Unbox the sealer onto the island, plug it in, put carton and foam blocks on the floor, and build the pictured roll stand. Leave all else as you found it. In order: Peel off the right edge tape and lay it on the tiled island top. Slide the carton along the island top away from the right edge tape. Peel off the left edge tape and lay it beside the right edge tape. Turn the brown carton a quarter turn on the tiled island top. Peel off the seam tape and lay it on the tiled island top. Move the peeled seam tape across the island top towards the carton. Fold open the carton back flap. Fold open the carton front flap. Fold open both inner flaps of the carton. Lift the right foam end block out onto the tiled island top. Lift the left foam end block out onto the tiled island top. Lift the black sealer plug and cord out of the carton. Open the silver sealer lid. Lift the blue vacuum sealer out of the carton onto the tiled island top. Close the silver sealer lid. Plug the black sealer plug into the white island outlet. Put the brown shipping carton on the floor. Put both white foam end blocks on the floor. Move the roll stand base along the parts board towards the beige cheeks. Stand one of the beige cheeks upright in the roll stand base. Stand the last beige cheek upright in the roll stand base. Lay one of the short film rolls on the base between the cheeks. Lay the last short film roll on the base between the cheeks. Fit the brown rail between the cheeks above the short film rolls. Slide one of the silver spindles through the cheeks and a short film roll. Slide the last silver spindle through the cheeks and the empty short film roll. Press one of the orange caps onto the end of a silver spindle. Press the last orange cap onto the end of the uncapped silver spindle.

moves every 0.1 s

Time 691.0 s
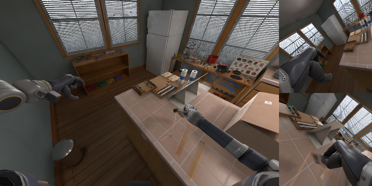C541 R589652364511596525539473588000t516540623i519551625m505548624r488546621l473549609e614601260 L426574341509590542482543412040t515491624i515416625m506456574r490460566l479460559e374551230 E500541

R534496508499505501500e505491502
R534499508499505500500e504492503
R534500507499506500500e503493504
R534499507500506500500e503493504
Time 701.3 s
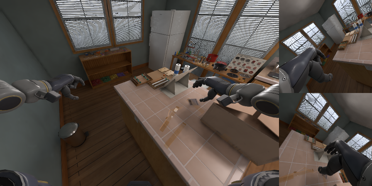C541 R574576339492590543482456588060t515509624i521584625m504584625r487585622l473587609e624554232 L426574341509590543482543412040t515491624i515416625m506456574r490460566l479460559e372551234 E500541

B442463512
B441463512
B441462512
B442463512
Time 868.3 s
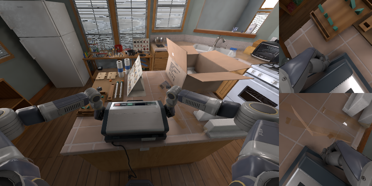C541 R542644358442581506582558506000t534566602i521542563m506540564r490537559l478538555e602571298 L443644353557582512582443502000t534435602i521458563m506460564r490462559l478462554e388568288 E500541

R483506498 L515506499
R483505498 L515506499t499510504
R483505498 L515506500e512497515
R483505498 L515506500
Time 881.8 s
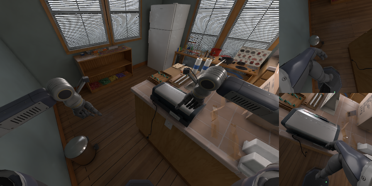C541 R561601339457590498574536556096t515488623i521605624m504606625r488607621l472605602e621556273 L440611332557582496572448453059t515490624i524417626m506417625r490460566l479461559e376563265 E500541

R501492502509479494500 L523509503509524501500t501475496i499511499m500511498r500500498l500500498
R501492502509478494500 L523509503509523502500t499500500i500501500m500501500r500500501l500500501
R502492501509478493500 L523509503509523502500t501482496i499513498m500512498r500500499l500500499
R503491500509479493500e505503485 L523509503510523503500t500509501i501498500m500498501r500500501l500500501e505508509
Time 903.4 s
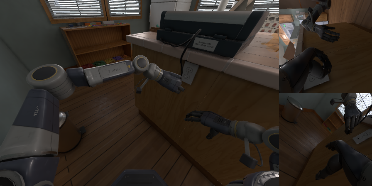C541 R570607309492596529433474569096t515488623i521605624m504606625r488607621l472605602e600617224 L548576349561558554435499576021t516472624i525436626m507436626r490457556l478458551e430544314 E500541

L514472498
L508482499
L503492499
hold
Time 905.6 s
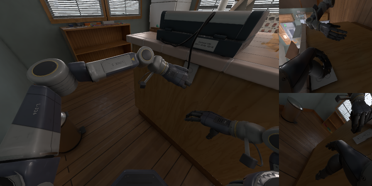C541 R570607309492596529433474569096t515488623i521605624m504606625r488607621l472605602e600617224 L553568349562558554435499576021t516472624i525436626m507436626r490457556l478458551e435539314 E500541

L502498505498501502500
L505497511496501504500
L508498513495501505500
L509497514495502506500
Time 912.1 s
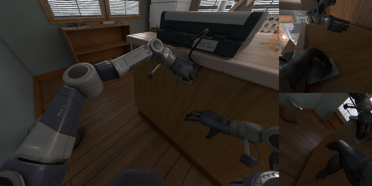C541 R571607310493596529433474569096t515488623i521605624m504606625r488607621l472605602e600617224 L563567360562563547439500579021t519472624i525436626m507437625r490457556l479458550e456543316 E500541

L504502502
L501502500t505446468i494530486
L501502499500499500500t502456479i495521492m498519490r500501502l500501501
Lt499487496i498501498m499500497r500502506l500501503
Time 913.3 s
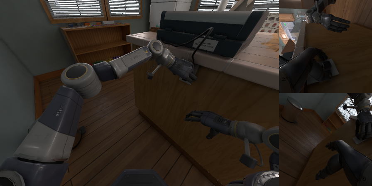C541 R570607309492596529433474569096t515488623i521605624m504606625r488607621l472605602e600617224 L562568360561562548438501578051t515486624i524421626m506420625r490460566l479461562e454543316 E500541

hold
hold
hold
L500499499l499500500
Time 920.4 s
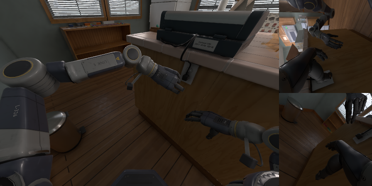C541 R570607309492596529433474569096t515488623i521605624m504606625r488607621l472605602e600617224 L540568340561563548438501578050t515486624i524421626m506421625r490460566l479461560e423537310 E500541

Le499530509
L499500499e502535510
Le505535509
Le506535507
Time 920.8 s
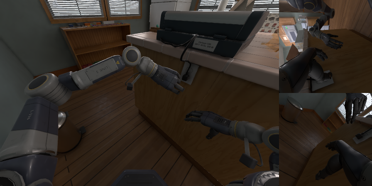C541 R570607309492596529433474569096t515488623i521605624m504606625r488607621l472605602e600617224 L540568340561563548438501578050t515486624i524421625m506421625r490460566l479461560e423552314 E500541

Le509534506
Re500501500 Le513534505
Le516533504
Le518535502
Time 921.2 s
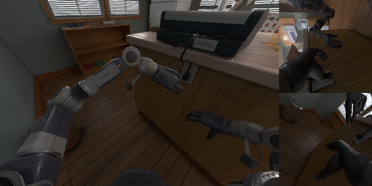C541 R570607309492596529433474569096t515488623i521605624m504606625r488607621l472605602e600617224 L540568340561563548438501578050t515486624i524421625m506421625r490460566l479461560e429567316 E500541

Le522533501
Le523531499
L499499500e525527498
Le527527496
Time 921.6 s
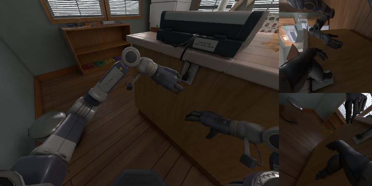C541 R570607309492596529433474569096t515488623i521605624m504606625r488607621l472605602e600617224 L540568340561563548438501578050t515486624i524421625m506421625r490460566l479461560e439581316 E500541

Lt500502500i500497500m500497500e528526494
L493501499500498496500t500511500i500489500m500489500e512527491
L484502499498495490500t500519500i500481500m500481500e492531487
L475503499497492484500
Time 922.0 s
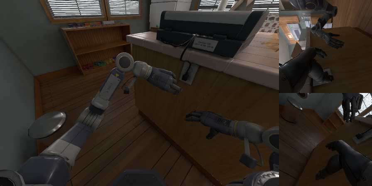C541 R570607309492596529433474569096t515488623i521605624m504606625r488607621l472605602e600617224 L535568340565557550434509575080t515501625i524405626m506405625r490460566l479461560e444593312 E500541

L470505498496491480500
L468505498496489478500i500498500
L467505498496488478500
L467505498495487479500
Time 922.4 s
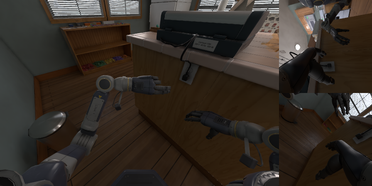C541 R570607309492596529433474569096t515488623i521605624m504606625r488607621l472605602e600617224 L523570340571540558430533563090t515506624i524401626m506401625r490460566l479461560e436615295 E500541

L467505498495486480500
L468505498495484481500
L468505498494483482500
L468505498493483483500
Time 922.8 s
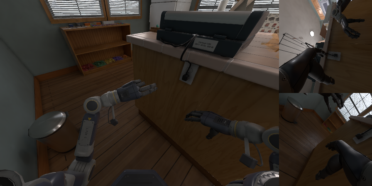C541 R570607309492596529433474569096t515488623i521605624m504606625r488607621l472605602e600617224 L506572340563524574432562539090t515506624i524401626m506401625r490460566l479461560e437631272 E500541

L468505498492482484500
L468504498491482486500
L468504498490481487500
L467504499489481487500
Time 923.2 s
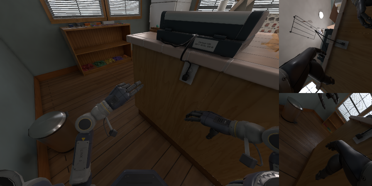C541 R570607309492596529433474569096t515488623i521605624m504606625r488607621l472605602e600617224 L493574340548523585439578513090t515506624i524401626m506401625r490460566l479461560e443637251 E500541

L466503499489481488500
L465503499487481490500
L464503499485482491500
L463502500484483492500
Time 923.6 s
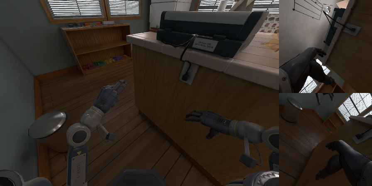C541 R570607309492596529433474569096t515488623i521605624m504606625r488607621l472605602e600617224 L475576340525537589455586477090t515506624i524401626m506401625r490460566l479461560e447637240 E500541

L461502500483483492500
L458502501481484493500
L455503501479486494500
L453503502478488495500
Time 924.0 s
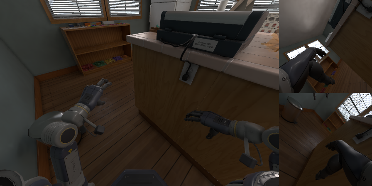C541 R570607309492596529433474569096t515488623i521605624m504606625r488607621l472605602e600617224 L455578341510561579473578443090t515506624i524401626m506401625r490460566l479461560e443637251 E500541

L451503502477490495500
L448504502476494496500
L447504502476497498500
L454503501479499499500
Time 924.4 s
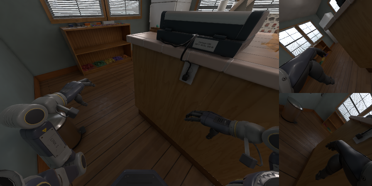C541 R570607309492596529433474569096t515488623i521605624m504606625r488607621l472605602e600617224 L435581341508582557481557420090t515506624i524401626m506401625r490460566l479461560e427628274 E500541

L465502500484500499500
L480501499491501499500
L493500499
L499500500499500500500
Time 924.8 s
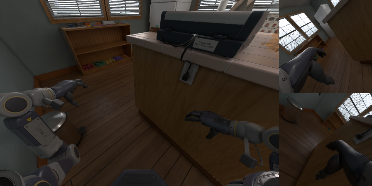C541 R570607309492596529433474569096t515488623i521605624m504606625r488607621l472605602e600617224 L425581341509590543481544412090t515506624i524401626m506401625r490460566l479461560e419621281 E500541

hold
hold
R500499499 L501499499
R500497499 L500497499
R500494500e501494500 L500494499e498495498
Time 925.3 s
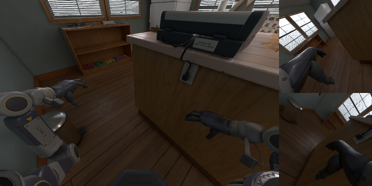C541 R571606309492596529433474569096t515488623i521605624m504606625r488607621l472605602e601617224 L425581341509590543482544412090t515506624i524401626m506401625r490460566l479461560e419621281 E500541

R500491500e499490500 L500491499e499491497
R500488499e499488500 L500488499e501488498
R500485499e499485500 L500485499e501485500
R500481499e500482500 L500481500e501482500
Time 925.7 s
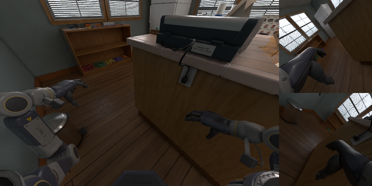C541 R570606309493596529433474569096t515488623i521605624m504606625r488607621l472605602e600617224 L425581341509590543482544412090t515506624i524401626m506401625r490460566l479461560e418621281 E500541

R500479499e501479501 L500479500e500480500
R499477499e503478502 L500477499e498478502
R499475500e505477502 L499475499e497477504
R500477500e503478502 L499477499e499478502
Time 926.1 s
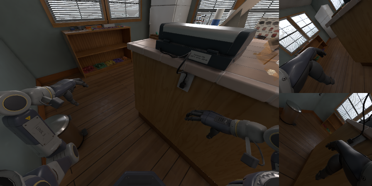C541 R570605309493596529433474569096t515488623i521605624m504606625r488607621l472605602e602614224 L425580341509590543482544412090t515506624i524401626m506401625r490460566l479461560e418618282 E500541

R500479499e501479501 L500478499e500479501
R500480499e500480500 L500479499e500480500
R500480499e500480500 L500480499e500481499
R500480499e500481500 L500481499e501481499
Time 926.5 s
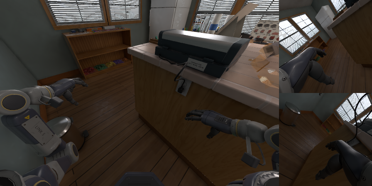C541 R570605309493596529433474569096t515488623i521605624m504606625r488607621l472605602e602615224 L425580341509590543482544412090t515506624i524401626m506401625r490460566l479461560e417619282 E500541

R500481499e499481500 L500481499e501482499
R500480499e500481501 L500480499e500481500
R500480499e500481501 L500480499e500481500
R500481500e499481500 L500481499e501481499
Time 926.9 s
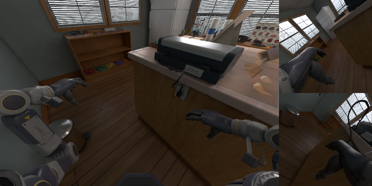C541 R570605309493596529433474569096t515488623i521605624m504606625r488607621l472605602e602615225 L425580341509590543482544412090t515506624i524401626m506401625r490460566l479461560e417619282 E500541

R500480500e500480500 L500480499e501480499
R500480499e500480500 L500480499e501480499
R500479499e501479500 L500479499e500479501
R500479499e501480501 L499479500e500480501
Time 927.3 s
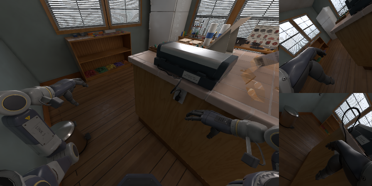C541 R570605309493596529433474569096t515488623i521605624m504606625r488607621l472605602e602614224 L425580341509590543482544412090t515506624i524401626m506401625r490460566l479461560e418618282 E500541

R500480499e500480501 L499480500e500480500
R499480499e499481500 L500480499e500481499
R499480499e499481500 L500480498e501481499
R500479499e501479500 L500479499e500480500
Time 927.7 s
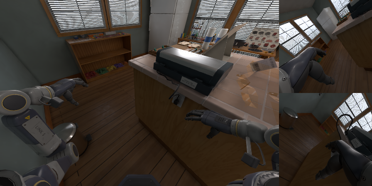C541 R570605309492596529433474569096t515488623i521605624m504606625r488607621l472605602e602616224 L425580341509590543482544412090t515506624i524401626m506401625r490460566l479461560e418620282 E500541

R500479499e501479500 L500479499e500480500
R500480499e499480500 L500480499e500480499
R500479499e500480501 L500479499e500480500
R500480499e500480501 L500479499e500480500
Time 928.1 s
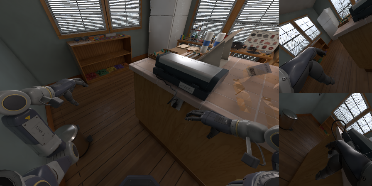C541 R570605309493596529433474569096t515488623i521605624m504606625r488607621l472605602e602614224 L425580341509590543482544412090t515506624i524401626m506401625r490460566l479461560e417618282 E500541

R500481500e499481500 L500481499e501481499
R500480500e500480500 L499480499e501481499
R500478499e501479500 L499478499e500479501
R500478499e501479500 L500478499e500479501
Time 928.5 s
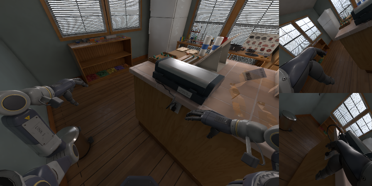C541 R570605309493596529433474569096t515488623i521605624m504606625r488607621l472605602e602616224 L425580341509590543482544412090t515506624i524401626m506401625r490460566l479461560e418619282 E500541

R500479499e500480500 L500479499e500480500
R500480499e499480500 L500480499e500481499
R500479499e500480500 L500479499e500480500
R499480499e500480500 L500480499e501480500
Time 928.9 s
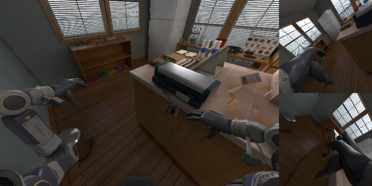C541 R571605309493596529433474569096t515488623i521605624m504606625r488607621l472605602e602614224 L425580341509590543482544412090t515506624i524401626m506401625r490460566l479461560e418618282 E500541

R499480499e500480500 L500480499e501481499
R500479499e500480500 L500479499e500480500
R500479499e500480500 L500479499e500480500
R500479499e500480500 L500479499e500480500
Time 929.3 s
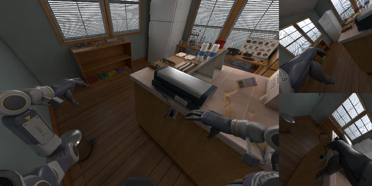C541 R570605309493596529433474569096t515488623i521605624m504606625r488607621l472605602e602616224 L425580341509590543482544412090t515506624i524401626m506401625r490460566l479461560e418620282 E500541

R500479499e500480500 L499479499e500480500
R500481499e499481500 L499481499e501481499
R500484499e497483499 L500484499e502484497
R500487499e495485498 L500486499e503486495
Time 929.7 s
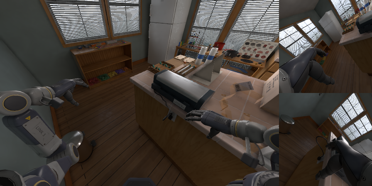C541 R570606309492596529433474569096t515488623i521605624m504606625r488607621l472605602e601616224 L425581341509590543482544412090t515506624i524401626m506401625r490460566l479461560e418620281 E500541

R500489499e497489499 L500489498e502489497
R500492499e500493500 L500493498e501494500
Re502497501 L500496499e500497501
hold
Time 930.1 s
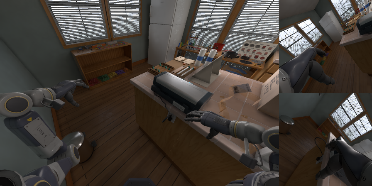C541 R571607309493596529433474569096t515488623i521605624m504606625r488607621l472605602e600617224 L425582341509590543482544412090t515506624i524401626m506401625r490460566l479461560e419621280 E500541

hold
hold
R499498498
R499494499e501495500 L499495499e500496500
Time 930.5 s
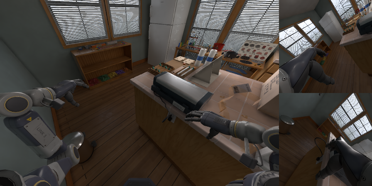C541 R570606309492596529433474569096t515488623i521605624m504606625r488607621l472605602e600617224 L425582341509590543482544412090t515506624i524401626m506401625r490460566l479461560e419621280 E500541

R500489499e500489500 L499489499e500489500
R500484499e499484500 L500483499e500484500
R500478499e502479501 L500478499e499479502
R500473499e506475503 L500473499e497475504
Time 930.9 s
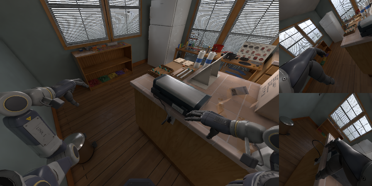C541 R570606309492596529433474569096t515488623i521605624m504606625r488607621l472605602e601618224 L425581341509590543482544412090t515506624i524401626m506401625r490460566l479461560e418622281 E500541

R500475499e504476502 L500474499e498476503
R500479499e500479500 L500479499e500479500
R500478499e501479501 L500479498e500479500
R500478499e501479501 L499478498e500479501
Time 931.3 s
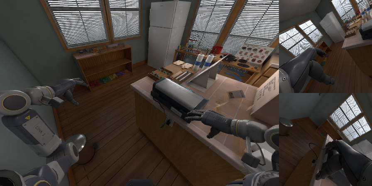C541 R570605309493596529433474569096t515488623i521605624m504606625r488607621l472605602e602617224 L425580341509590543482544412090t515506624i524401626m506401625r490460566l479461560e417621281 E500541

R500479498e500480500 L499478499e500479501
R500480498e500480500 L500479499e500480500
R499480499e500480501 L500480499e500481500
R499480499e500481501 L500481499e501481499
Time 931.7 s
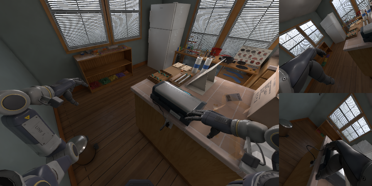C541 R570605309493596528433474569096t515488623i521605624m504606625r488607621l472605602e602615224 L425580341509590543482544412090t515506624i524401626m506401625r490460566l479461560e417619282 E500541

R500480499e500480500 L500481499e501481499
R500481499e499480500 L500480498e501481499
R500479499e500480500 L500479498e500480500
R500480499e499480500 L500480499e501481499
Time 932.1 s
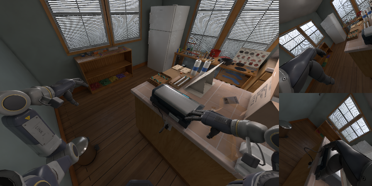C541 R570605309493596529433474569096t515488623i521605624m504606625r488607621l472605602e602617224 L425580341509590543482544412090t515506624i524401626m506401625r490460566l479461560e418621281 E500541

R500485499e495483498 L500485499e504484495
R500491499e495490498 L499491499e503491495
hold
hold
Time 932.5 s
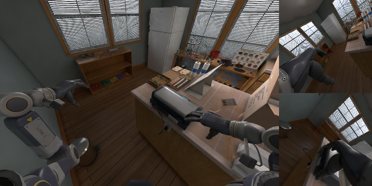C541 R571607309493596529433474569096t515488623i521605624m504606625r488607621l472605602e600617224 L425582341509590543482544412090t515506624i524401626m506401625r490460566l479461560e419621280 E500541

L500499499
hold
hold
L500499498
hold
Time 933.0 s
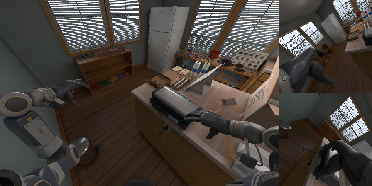C541 R570607309492596529433474569096t515488623i521605624m504606625r488607621l472605602e600617224 L425582341509590543482544412090t515506624i524401626m506401625r490460566l479461560e418621280 E500541

hold
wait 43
Lt500501500i499498500m500499500r500500503
Lt500504499i498496499m499497500r499500520l501502510
Lt500505499i498495499m499495500r497479547l499495533
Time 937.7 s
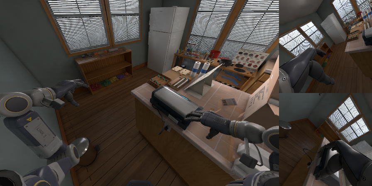C541 R570607309493596529433474569096t515488623i521605624m504606625r488607621l472605602e600617224 L425582341509590543482544412093t515507624i523399625m506400625r490462573l480462563e418621280 E500541

Lt500505499i498495499m498494500r497450551l495466546
Lr498438531l492438530
Lr500461508l493447509
Lr500480498l498470494
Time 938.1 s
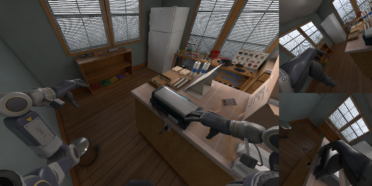C541 R570607309493596529433474569096t515488623i521605624m504606625r488607621l472605602e600617224 L425582341509590543482544412096t515512623i521396625m504394625r487402624l472407608e418621280 E500541

Lr500491498l500489495
hold
hold
R501493506501504501500t500506501i500494501m500495500r500495500l500497502e502502510
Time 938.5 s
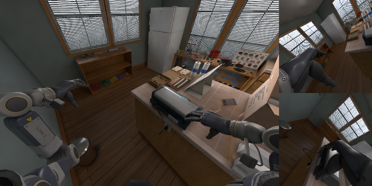C541 R570607309493596529433474569096t515488623i521605624m504606625r488607621l472605602e600617224 L425582341509590543482544412096t515512623i521396625m504394625r487394622l472397603e418621280 E500541

R502486515502508503500e503504521
R503480523502512505500m500495500r500495500l500497502e503505532
R505476529503515506500m500497500r500497500l500497501e504503539
R505473532504516507500l500498501e511494535
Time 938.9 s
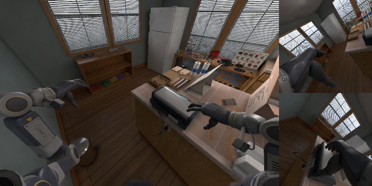C541 R572598320491594533448468579091t515494624i521599625m504600625r488601621l472600605e602618237 L425582341509590543482544412096t515512623i521396625m504394625r487393622l472397603e418621280 E500541

R505472533504517507500e517485529
R505472531504517506500
R504473529504516506500
R503478524503513505500
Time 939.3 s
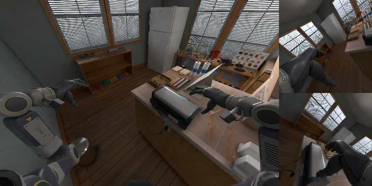C541 R574586335491591540473459587091t515494624i521599625m504600625r488600621l472600605e610610249 L425581341509590543482544412096t515512623i521396625m504394625r487393622l472397603e418621280 E500541

R502484518502509504500
R501491509502505502500
R500497501
hold
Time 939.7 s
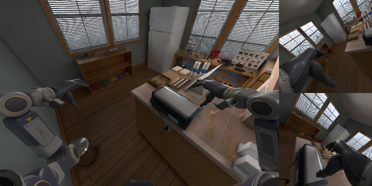C541 R575581340491590543482456588091t515494624i521599625m504600625r488600621l472600605e611607254 L425581341509590543482544412096t515512623i521396625m504394625r487393622l472397603e418621280 E500541

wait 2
R500500499
hold
R500500499
R500500498
